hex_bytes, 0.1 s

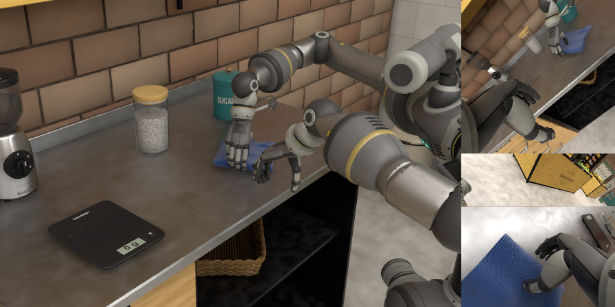R 41 668 1299, 4 98 20, -20 21 -96, 50, tips 13 8 105, 18 70 105, 4 70 105, -11 71 102, -22 69 93. L 106 556 982, 0 100 0, 75 0 -66, 57, tips 13 -5 104, 17 -75 106, 3 -74 106, -11 -75 102, -24 -77 91. Camera 1093, 0 45 89, 100 -1 0

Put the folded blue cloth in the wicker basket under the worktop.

8037FA80C8008008007B58008008008007E78008007E88008007E7800800800800800800800800800800492800800800800800800800800800800800800800800800
